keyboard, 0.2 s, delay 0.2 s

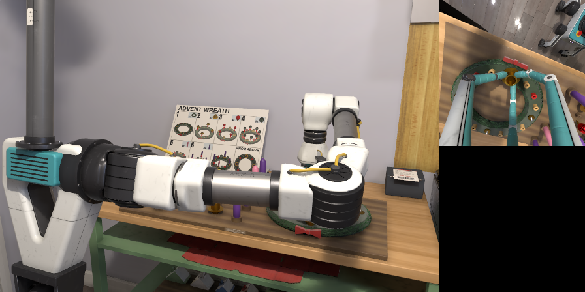R 249 451 982, 0 100 -1, -86 0 51, 22, tips 0 -18 198, 13 6 198, -14 12 199. Base. Camera 1371, 0 25 97, 100 1 0

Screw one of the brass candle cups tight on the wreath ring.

> x1 thumb 0 -23 8 index 26 5 10 middle -22 30 13
